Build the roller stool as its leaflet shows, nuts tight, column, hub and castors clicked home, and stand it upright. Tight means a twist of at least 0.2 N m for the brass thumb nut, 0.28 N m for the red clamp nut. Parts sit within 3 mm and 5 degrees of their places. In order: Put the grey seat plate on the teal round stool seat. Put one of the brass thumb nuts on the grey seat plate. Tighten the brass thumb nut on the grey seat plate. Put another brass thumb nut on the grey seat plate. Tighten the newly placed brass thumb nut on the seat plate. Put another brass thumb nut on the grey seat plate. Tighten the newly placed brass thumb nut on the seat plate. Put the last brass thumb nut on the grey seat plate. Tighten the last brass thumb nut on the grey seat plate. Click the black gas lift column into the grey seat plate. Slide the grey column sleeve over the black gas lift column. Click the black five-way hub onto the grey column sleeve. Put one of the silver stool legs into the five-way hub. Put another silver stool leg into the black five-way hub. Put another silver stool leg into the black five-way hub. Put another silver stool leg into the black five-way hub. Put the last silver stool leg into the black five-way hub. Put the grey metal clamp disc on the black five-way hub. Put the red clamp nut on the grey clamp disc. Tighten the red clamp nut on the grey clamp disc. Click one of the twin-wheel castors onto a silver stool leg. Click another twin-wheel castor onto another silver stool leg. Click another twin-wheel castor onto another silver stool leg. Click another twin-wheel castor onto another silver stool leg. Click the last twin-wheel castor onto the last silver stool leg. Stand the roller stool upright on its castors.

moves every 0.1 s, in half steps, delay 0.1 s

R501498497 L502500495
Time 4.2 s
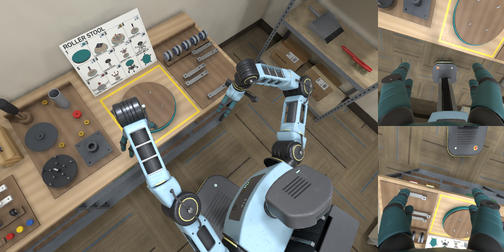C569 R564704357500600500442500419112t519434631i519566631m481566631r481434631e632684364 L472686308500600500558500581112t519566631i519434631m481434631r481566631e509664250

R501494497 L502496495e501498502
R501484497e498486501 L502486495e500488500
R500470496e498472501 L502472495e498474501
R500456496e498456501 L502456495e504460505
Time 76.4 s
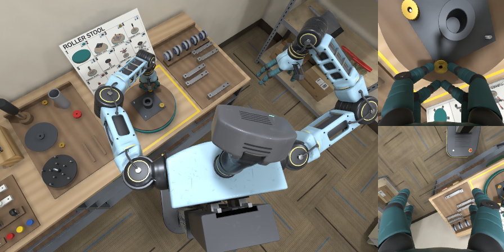C569 R601668367500600500401500485112t519434631i519566631m481566631r481434631e653648324 L470749400500600499401500484021t519518631i519481631m481493627r481507627e447668332

hold
L497498497
hold
hold
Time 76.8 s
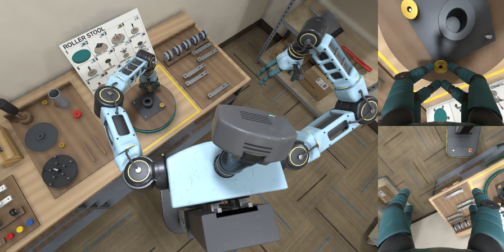C569 R601668367500600500401500485112t519434631i519566631m481566631r481434631e653648324 L470749400500600500401500484021t519518631i519481631m481493627r481507627e446668331

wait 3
L499498496
hold
hold
L499498496
hold
hold
L499500496
hold
L499504496
L497506499
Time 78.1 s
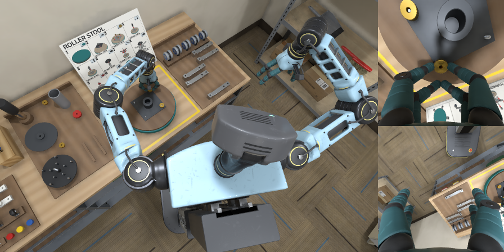C569 R601668367500600500401500485112t519434631i519566631m481566631r481434631e653648324 L470749399500600500401500484021t519518631i519481631m481493627r481507627e446668331

L497510499
L499512498
L499512496
L499512496
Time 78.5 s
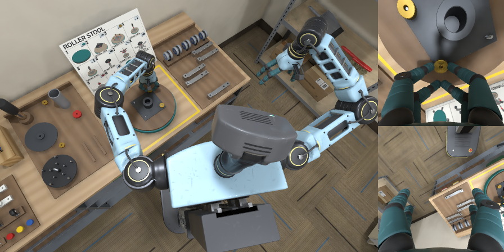C569 R601668367500600500401500485112t519434631i519566631m481566631r481434631e653648324 L470751399500600500401500484021t519518631i519481631m481493627r481507627e447669331

L499514496
L499514498
L499512498
L499508496
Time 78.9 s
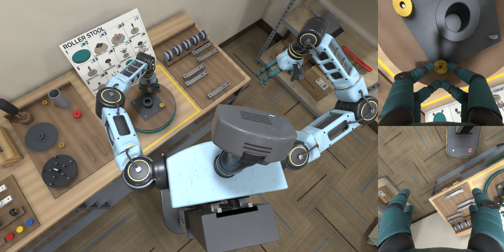C569 R601668367500600500401500485112t519434631i519566631m481566631r481434631e653648324 L470754399500600500401500484020t519518630i519481631m481493627r481507627e447670332

L499498496
hold
hold
hold
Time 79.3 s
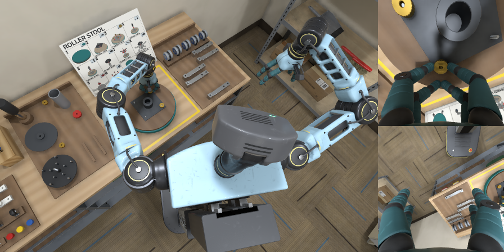C569 R601668367500600500401500485112t519434631i519566631m481566631r481434631e653648324 L470754399500600499401500484020t519518630i519481631m481493627r481507627e447670332

hold
hold
L506500498502546499500
L514500497502594499500
L519500493500628500500
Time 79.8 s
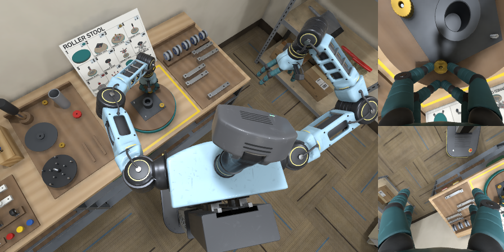C569 R601668367500600500401500485112t519434631i519566631m481566631r481434631e653648324 L470754400500600500401500489020t519518630i519481631m481493627r481507627e447670332

L519500488501640502500
L518500484501644502500
L514498481500646500500
L510498477500646500500
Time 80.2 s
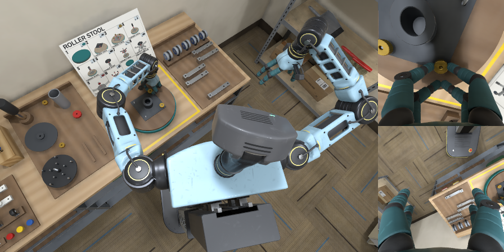C569 R601668368500600500401500485112t519434631i519566631m481566631r481434631e653648324 L473754399499600500421500562020t519518630i519481631m481493627r481507627e447671332

L506500476500644500500
L500500474500644500500
L497500475500628500500t500493498i500512496
L497500488500548500500t500498500i500504499m500501500r500499500
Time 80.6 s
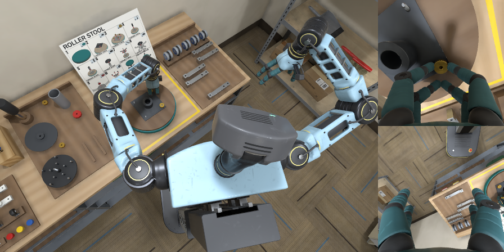C569 R601668367500600500401500485112t519434631i519566631m481566631r481434631e653648324 L475754395500600500504500600020t519518631i519481631m481493627r481507627e444670330

L497500503500456500500t500501500i500499500m500499500r500501500e511496506
L497500514499388498500t500503500i500496500m500497500r500503500
L495500521500358500500t500503499i500495500m500495500r500505500
L491498521500348500500
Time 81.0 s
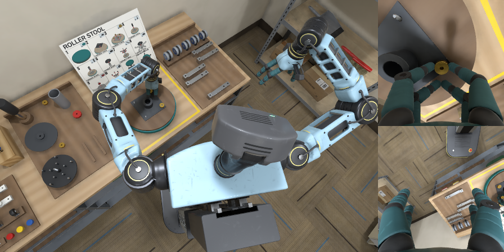C569 R601668367500600500401500485112t519434631i519566631m481566631r481434631e653648324 L475754395500600500493500600024t518521631i519480631m481492627r481508627e445670330

L486498519500346500500t500501500i500499500m500496501r500504501
L482498514502346499500m500492502r500507502
L480498510502346499500i500499500m500491503r500509503
L478500504502346499500i500499500m500491503r500508503
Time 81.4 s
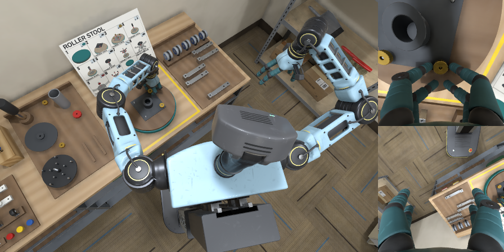C569 R601668367500600500401500485112t519434631i519566631m481566631r481434631e653648324 L472754399500600500412500548029t518523631i519477631m481485628r481515628e448671332

L476500499500346500500t500496500i500505500m500500502r500500502
L476500492500346500500i500505500m500502501r500498501
L479498491500362500500t500496500r500497501
L491498495500444500500t500501500i500501500m500501500r500499500
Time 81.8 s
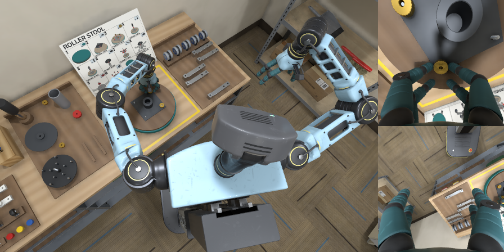C569 R601668367500600500401500485112t519434631i519566631m481566631r481434631e653648324 L469754399500600500404500472024t518520631i519479631m481482631r481518631e447671331

L504498500500540500500t500497499i500507498m500505499r500496499
L516498502500612500500t500493498i500512496m500510497r500491497
L522498500500642500500t500491497i500514495m500512496r500489496
L523498497500652500500i500515495m500510496r500490496e513500506
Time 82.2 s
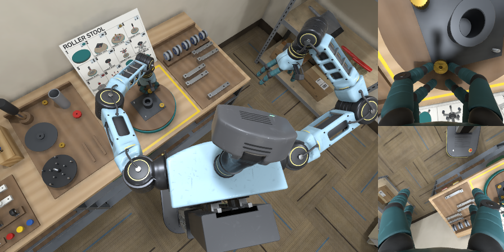C569 R601668368500600500401500485112t519434631i519566631m481566631r481434631e653648324 L470754399500600500402500480022t518519631i519480631m481488629r481512629e447671331

L522498491500654500500t500492497e509498505
L520498486500654500500t500490497i500516494m500504498r500495498e503494503
L517498483500654500500e497498499
L513498478500654500500i500516495
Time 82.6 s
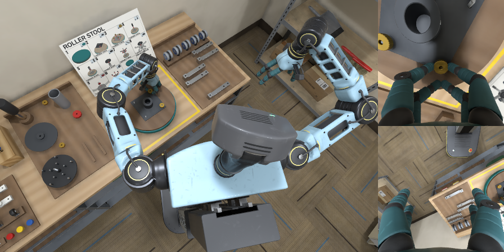C569 R601668367500600500401500485112t519434631i519566631m481566631r481434631e653648324 L473754399500600500423500564021t518518630i519481631m481494627r481507627e447670332

L508498476500654500500
L502498473500654500500
L499498475500638500500t500493498i500512496m500503499r500497499
L497498488500556500500t500497500i500504499m500501500r500499500
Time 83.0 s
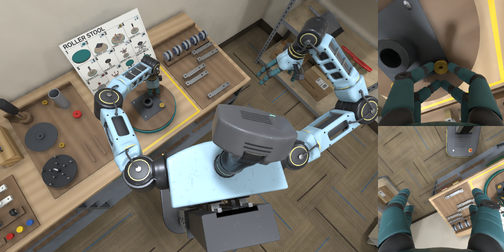C569 R601668367500600500401500485112t519434631i519566631m481566631r481434631e653648324 L475754395500600500501500600021t518518631i519481631m481494627r481507627e444670330

L500498504500460500500t500501500i500499500m500499500r500501500
L498498516500388500500t500503500i500496500m500497500r500503500
L495498519500358500500t500504500i500495500m500495500r500505500
L490500519500348500500t500503500m500496500r500504500
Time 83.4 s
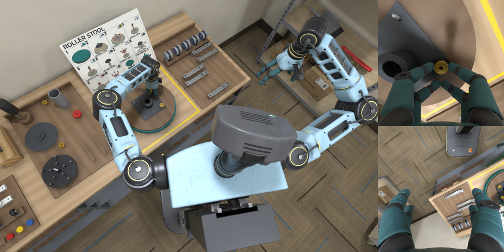C569 R601668367500600500401500485112t519434631i519566631m481566631r481434631e653648324 L475754395500600500493500600024t518520631i519480631m481492628r481508627e445671330

L485500517500346500500t500501500i500499500m500491502r500508502
L482500514502346499500m500490503r500509503e514498509
L478498509502346499500m500490503r500509503
L478498504502346499500r500507502
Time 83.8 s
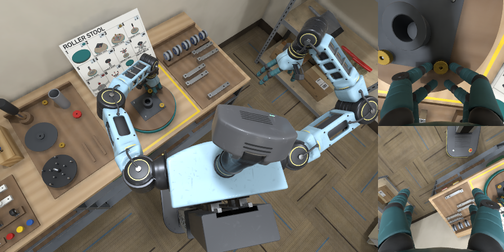C569 R601668367500600500401500485112t519434631i519566631m481566631r481434631e653648324 L472754399500600500412500548030t518523631i519477631m481483630r481517629e448671332

L476498499500346500500t500495500i500506500m500502501r500498501
L476498494500346500500
L479498491500362500500t500495500i500506500
L491498495500446500500t500499500i500503499m500501500r500499500
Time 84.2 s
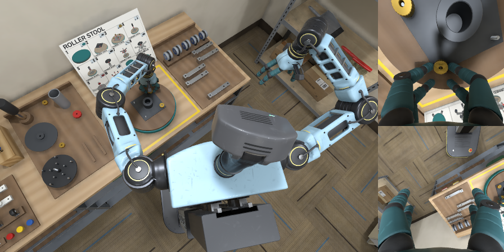C569 R601668367500600500401500485112t519434631i519566631m481566631r481434631e653648324 L469754399500600500408500462023t518519631i519480632m481482631r481517631e446670331

L504498500500540500500t500495498i500509497m500506498r500494498
L515500505500612500500t500492497i500514495m500511496r500489496
L520498503500642500500t500491496i500516494m500512495r500488495
L522498496500652500500t500490497i500517494m500510496r500490496
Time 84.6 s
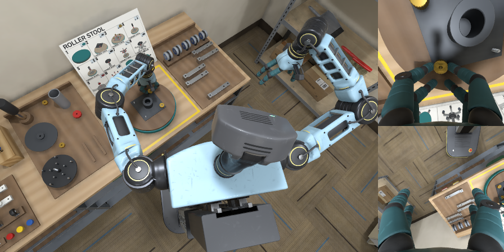C569 R601668367500600500401500485112t519434631i519566631m481566631r481434631e653648324 L470754400500600500402500480020t518518631i519481631m481489629r481510629e447671332

L522498491500654500500
L520498486500654500500
L518498480500654500500
L513498478500654500500
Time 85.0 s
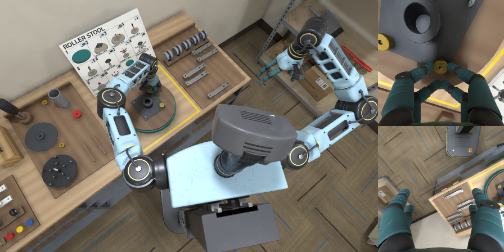C569 R601668367500600500401500485112t519434631i519566631m481566631r481434631e653648324 L473754399500600500416500555020t518517631i519481631m481493627r481506627e448671332

L508498476500654500500
L502498473500654500500e484492493
L499498475500646500500
L496498480500604500500
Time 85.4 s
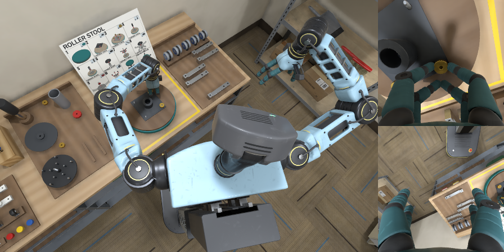C569 R601668367500600500401500485112t519434631i519566631m481566631r481434631e653648324 L475754396500600500491500600020t518518631i519482631m481493627r481506627e445671330

L496498489500558500500
hold
hold
hold
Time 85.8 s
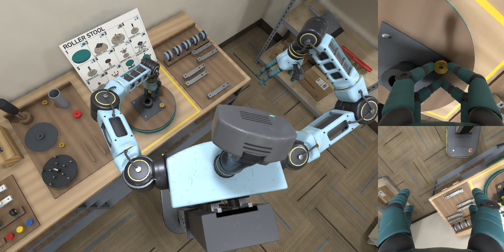C569 R601668367500600500401500485112t519434631i519566631m481566631r481434631e653648324 L475754393500600500537500593020t518518631i519482631m481493627r481506627e443670329

hold
L500498504500452500500t500495498i500508497m500502499r500498499
L501498513500404500500t500501500i500501500m500499500r500499500
L498498518500370500500t500502500i500498500m500498500r500502500
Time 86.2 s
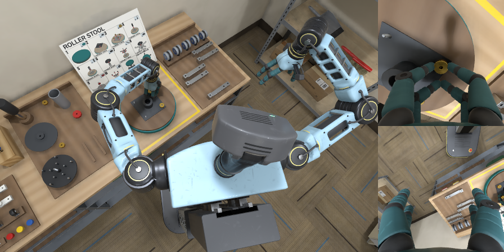C569 R601668367500600500401500485112t519434631i519566631m481566631r481434631e653648324 L475754394500600500524500597021t518518631i519482631m481493627r481506627e444670330

L495498519500358500500t500504500i500496500m500496500r500504500
L492498518500356500500t500505500i500495500m500491502r500510502
L490498517502354499500i500495500m500489503r500512503
L486498514502354499500t500501500i500498500m500490503r500511503
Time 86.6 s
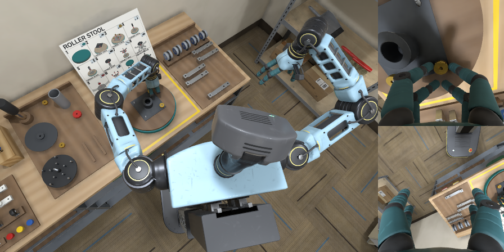C569 R601668367500600500401500485112t519434631i519566631m481566631r481434631e653648324 L474754397500600500446500584030t518523631i519477632m481487628r481512628e447671331

L482498509500354500500i500500499m500492502r500508502
L478498504500354500500r500505501
L477500501500354500500t500495500i500506500m500503501r500497501e503494501
L475500497500354500500i500505500m500504501r500496501
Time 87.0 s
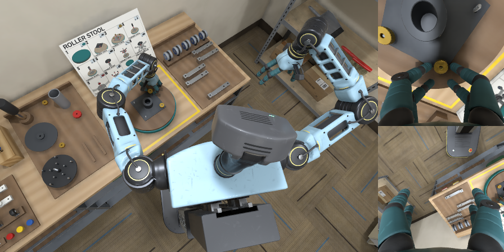C569 R601668367500600500401500485112t519434631i519566631m481566631r481434631e653648324 L472754399500600500403500525031t518524631i519476631m481479630r481521630e447671332

L478498494500370500500t500495500
L492498497500448500500t500495500i500501500m500504500r500496500
L506498500502538499500t500497499i500506498m500505498r500496498
L518498502500606500500t500495498i500512496m500509496r500491496
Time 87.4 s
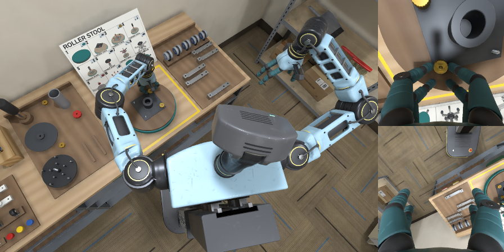C569 R601668367500600500401500485112t519434631i519566631m481566631r481434631e653648324 L469754399500600500409500459023t518518631i519479631m481483631r481516631e447670331

L521498498500636500500t500492496i500517494m500513494r500487494
L521498494500644500500m500510496
L522498489500646500500t500490497m500507498r500493498
L518498484500646500500
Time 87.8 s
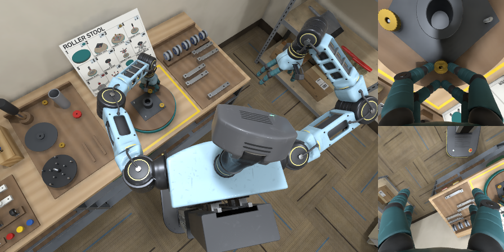C569 R601668368500600500401500485112t519434631i519566631m481566631r481434631e653648324 L472754399500600500403500523021t518518630i519481631m481493627r481507627e448671332

L514498481500646500500
L511498479500646500500
L508498476500646500500
L503498475500644500500
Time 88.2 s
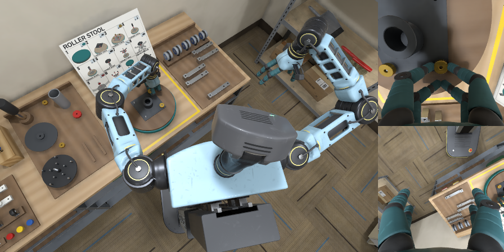C569 R601668367500600500401500485112t519434631i519566631m481566631r481434631e653648324 L475754397500600500453500588020t518518631i519481631m481493628r481506628e446671331

L499498477500630500500t500493498i500512497m500503499r500497499
L498498490500552500500t500497499i500504499m500501499r500499499e497494499
L499498503500462500500t500501500i500499500m500499500r500501500
L499498513500394500500t500503500i500497500m500497500r500503500
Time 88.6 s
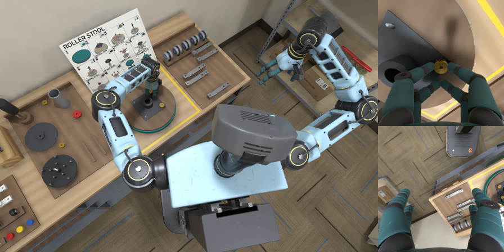C569 R601668367500600500401500485112t519434631i519566631m481566631r481434631e653648324 L475754394500600500518500598022t518519631i519481631m481493628r481507628e444670330

L497498519500364500500t500505500i500494500m500495501r500505501
L492498518500356500500i500495500m500496500r500504500
L488498518500354500500t500502500i500499500m500492501r500508501
L484498515502354499500m500491502r500509502
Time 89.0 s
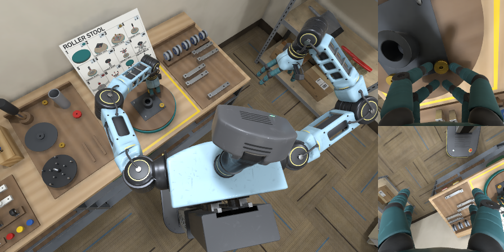C569 R601668367500600500401500485112t519434631i519566631m481566631r481434631e653648324 L474754397500600500455500589031t518523631i519477631m481489628r481511628e446671331

L480498510502354499500t500499500i500501500m500491502r500509502
L478498504502356499500m500493502r500507502
L477500501500356500500t500495500i500505500m500502501r500498501
L477500496500354500500m500503501r500497501e497494499
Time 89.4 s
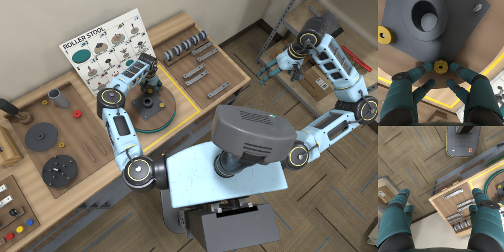C569 R601668367500600500401500485112t519434631i519566631m481566631r481434631e653648324 L471754399500600500401500515030t518523631i519477631m481479630r481520630e447671331

L480500493500370500500t500495500i500505500
L490498497500448500500i500501500m500501500r500499500
L504498500500538500500t500496499i500506498m500504499r500496499
L516498502500606500500t500493497i500513495m500510496r500490496
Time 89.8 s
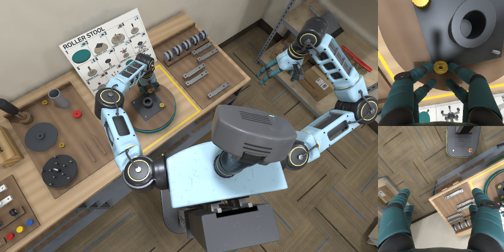C569 R601668367500600500401500485112t519434631i519566631m481566631r481434631e653648324 L469754399500600500409500460023t518519631i519480632m481483631r481517631e447670331

L521498498500634500500t500491496i500516494m500513495r500487495
L521498494500644500500
L522498489500646500500t500491497i500516494m500507497r500493497
L518498484500646500500i500516495m500504499r500496499
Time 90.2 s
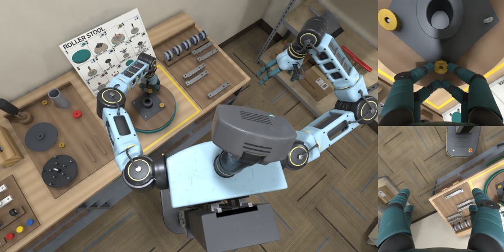C569 R601668368500600500401500485112t519434631i519566631m481566631r481434631e653648324 L472754399500600500406500533020t518518630i519482631m481493627r481507627e448671332

L516498481500646500500
L511498479500646500500
L508498476500646500500
L503498475500646500500e486492493
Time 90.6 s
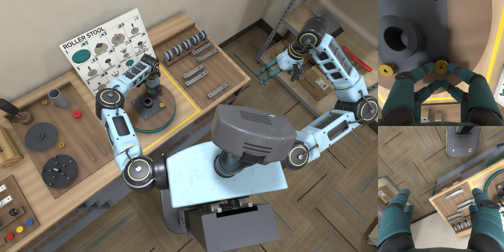C569 R601668367500600500401500485112t519434631i519566631m481566631r481434631e653648324 L475754397500600500463500593020t518518630i519482631m481493628r481506627e446671331

L497498477500630500500t500493498i500511496m500503499r500497499
L498498490500550500500t500497500i500504499m500501500r500499500
L500498504500460500500t500501500i500499500m500499500r500501500
L500498515500394500500t500503500i500496500m500497500r500503500
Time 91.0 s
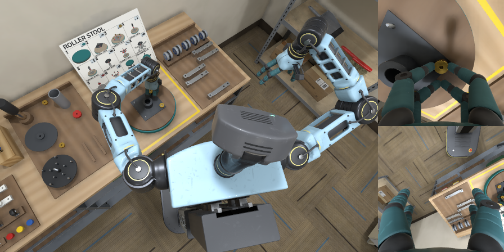C569 R601668367500600500401500485112t519434631i519566631m481566631r481434631e653648324 L475754394500600500518500598021t518519631i519482631m481493628r481507628e444670330

L497498519500366500500t500504499i500495500m500495500r500505500
L492498518500358500500
L487498516500356500500t500501500m500495501r500505501
L484500513500354500500m500491502r500509502
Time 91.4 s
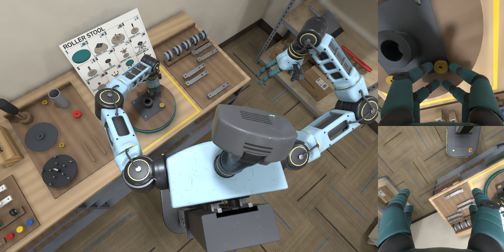C569 R601668367500600500401500485112t519434631i519566631m481566631r481434631e653648324 L475754397500600500455500589029t518523630i519477631m481489628r481511628e447671331

L480500510502354499500m500491503r500509503
L479498506502354499500m500492502r500508502
L477498501500354500500t500496501i500506500m500502502r500498502e501494502
L475498497500354500500m500503501r500497501
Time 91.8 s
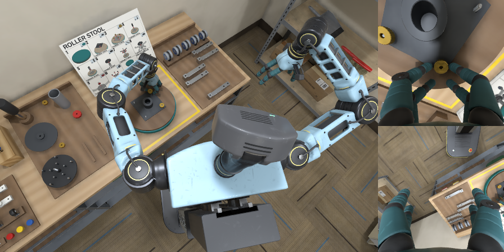C569 R601668367500600500401500485112t519434631i519566631m481566631r481434631e653648324 L472754399500600500403500525030t518523631i519476631m481481630r481519630e448671331

L477498492500362500500t500495500m500504500r500496500
L484498493500402500500t500498499i500502499
L491498495500446500500t500495498i500508497m500506498r500494498
Lt500492497i500514495m500511496r500489496
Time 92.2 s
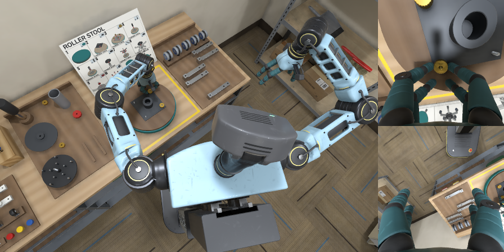C569 R601668367500600500401500485112t519434631i519566631m481566631r481434631e653648324 L468754399500600500415500447023t518519631i519480631m481484631r481516631e446670331

Lt500491497i500516495m500513495r500487495
Li500515495
Lt500490497i500515495m500506498r500494498
L502498499502526499500m500505498r500495498
